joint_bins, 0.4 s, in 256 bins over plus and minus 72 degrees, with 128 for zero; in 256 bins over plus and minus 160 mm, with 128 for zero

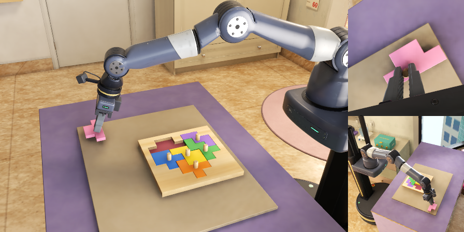R joints 13 79 23 0 57 0, 795 -166 47, 34 -8 -94, -22 -98 0, 12. Torso joints 505. Base. Camera 868 702 621, -30 -79 -54, -94 35 0

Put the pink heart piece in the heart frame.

124 115 145 119 125 154 0 128 128 128 128
